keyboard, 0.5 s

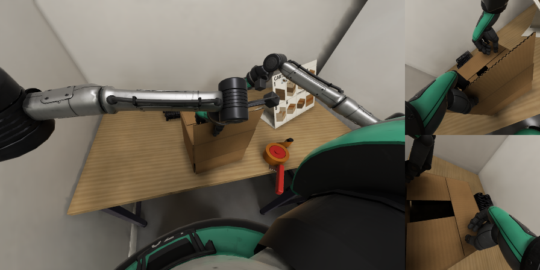R 123 371 468, 1 100 0, -91 1 42, 14, tips 15 32 125, 21 60 125, 4 61 125, -13 61 121, -28 63 109. L 42 339 303, 0 100 1, 26 1 -97, 0, tips 16 -38 123, 21 -51 125, 5 -50 125, -12 -49 122, -28 -84 110. Base. Camera 1409, 1 76 64, 100 -1 0

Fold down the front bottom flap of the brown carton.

R> a1 x6 thumb 0 2 -1 L> thumb -5 41 24 index 3 -26 13 middle -3 -15 8 ring -1 -9 3 little 0 -4 0
